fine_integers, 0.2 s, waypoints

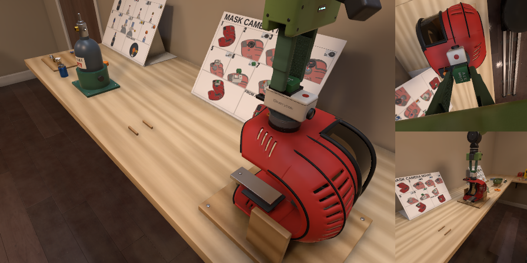R 781 -195 281, 0 0 -100, -90 43 0, 36. Camera 382 -217 462, 74 32 -59, 40 -92 1
78112,-19527,28111,-16753,26515,-14,3596

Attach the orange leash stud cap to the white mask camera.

78111,-19527,28208,-16749,26516,-15,4386
